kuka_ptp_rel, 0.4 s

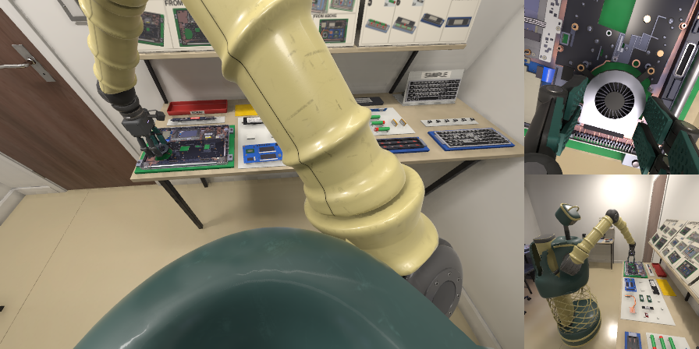R joints 137 -14 24 91 -10 -45 -33, 748 114 49, 1 -1 -100, -92 38 -1, 59. Torso joints 506. Base. Head -27 54. Camera 116 -33 541, 53 -27 -81, -45 -89 0

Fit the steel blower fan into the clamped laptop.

PTP_REL {A1 -0.88, A2 -0.32, A3 -0.32, A4 0.17, A5 -0.14, A6 1.07, A7 0.12}
GRIP(50.5)
